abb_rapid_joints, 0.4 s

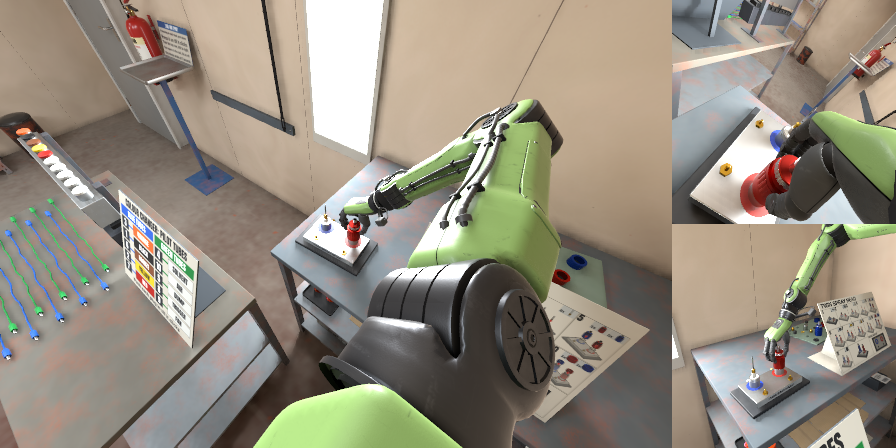R joints -53 92 91 3 88, 372 -509 941, 0 0 -100, 99 11 0, 37, tips 16 20 124, 24 72 125, 6 72 125, -10 40 62. Torso joints 835. Base. Head -52 50. Camera 97 -61 1586, 39 -51 -77, -79 -61 0
MoveAbsJ [-53.1,92.4,90.5,3.3,87.7], vmax, fine, tool0;
g_MoveTo 37.0;
Set_thumb [15.5,20.4,124.2];
Set_index [23.8,72.3,125.2];
Set_middle [6.0,72.4,124.9];
Set_ring [-9.7,40.3,62.1];
Set_torso [835.0];
Set_base [0.0,0.0,0.0];
Set_head [-52.1,50.0];

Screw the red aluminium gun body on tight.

MoveAbsJ [-53.2,92.2,93.6,-4.3,94.0], vmax, fine, tool0;
g_MoveTo 21.5;
Set_thumb [16.4,39.1,120.3];
Set_index [22.7,61.5,123.3];
Set_middle [6.0,62.6,122.1];
Set_ring [-9.7,40.8,57.7];
Set_torso [834.0];
Set_base [-0.1,0.0,0.0];
